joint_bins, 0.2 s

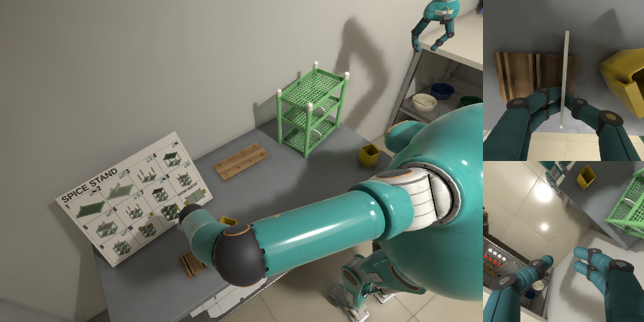R joints 96 92 -61 111 114 -105 2, 362 -338 377, 0 0 -100, 73 68 0, 28, tips 0 -23 145, 12 22 146, -12 22 147. L joints 54 101 -86 92 -74 50 -92, 309 589 39, 0 -1 -100, 2 -100 1, 0, tips 0 7 143, 12 -8 145, -12 -8 145. Torso joints 486. Base. Camera -89 596 883, 60 -26 -76, -52 -85 -12

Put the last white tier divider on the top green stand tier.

128 128 128 128 128 128 128 56 128 128 128 128 128 128 128 128 128 130 131 129 130 128 131 128 0 128 128 128 128 128 128 128 128 128 128 128 128 128
